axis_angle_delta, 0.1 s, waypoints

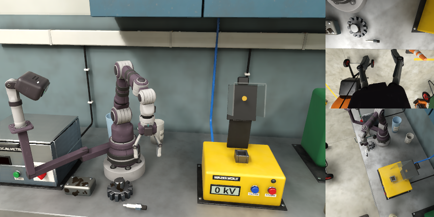R 231 -42 1109, -2 0 -100, 49 87 -1, 58. Camera 804 -436 1534, -73 58 -37, 62 78 0

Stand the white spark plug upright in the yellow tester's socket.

position: -0.5 -2.2 -3.0; rotation: 0.09 -0.03 -1.00 8.6; gripper: 5.2
